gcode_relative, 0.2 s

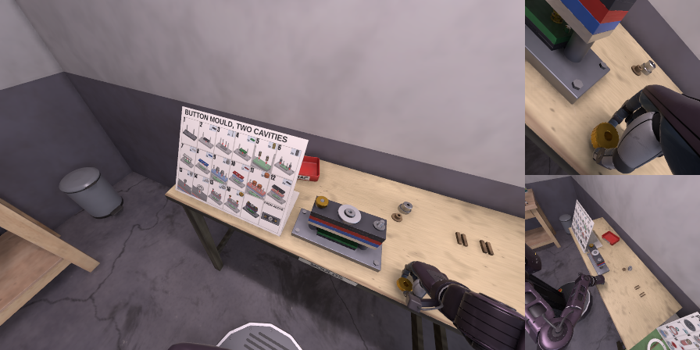R 399 -234 24, 0 0 -100, 100 9 0, 16, tips 13 19 104, 13 58 105, 5 38 52, -9 36 47, -18 35 43. Base. Camera 123 31 559, 63 30 -72, 43 -90 0

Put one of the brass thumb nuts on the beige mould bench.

G91 G1 X0.0 Y-0.1 Z-1.3 A0.0 B0.0 C0.0 S0.8
